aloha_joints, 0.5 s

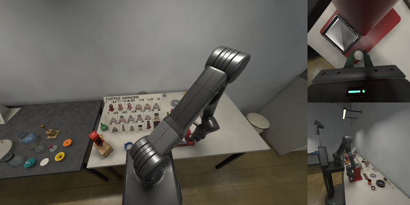R joints 57 57 101 30 30 -134, 261 -317 52, 17 20 -97, 76 -65 0, 26. Torso joints 535. Base. Camera -89 -9 816, 69 -6 -72, -8 -100 0
[1.001, 0.990, 1.768, 0.522, 0.521, -2.343, 0.24, 0.535, 0.000, 0.000, 0.000]

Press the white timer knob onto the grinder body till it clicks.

[1.002, 1.003, 1.763, 0.529, 0.514, -2.352, 0.15, 0.534, 0.000, 0.000, 0.000]
